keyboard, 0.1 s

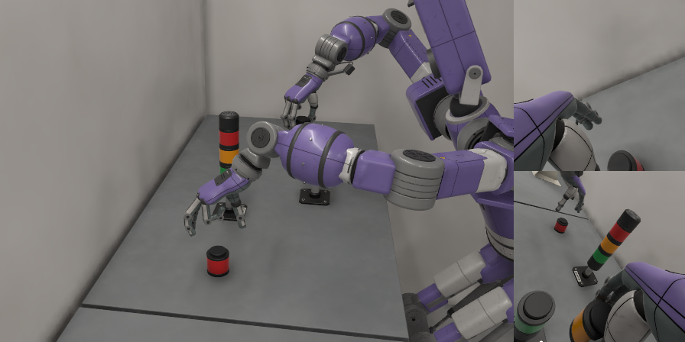R 129 526 1398, 1 100 0, -85 1 -53, 42, tips 15 16 124, 25 72 126, 5 72 125, -10 42 56. L -76 602 989, 0 100 0, 98 0 21, 92, tips 15 6 125, 24 -100 126, 6 -101 125, -10 -40 66. Base. Camera 718, 1 43 90, 100 -1 0

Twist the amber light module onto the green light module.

R> x15 L> a3 w11 e1 B -1 5 0.7
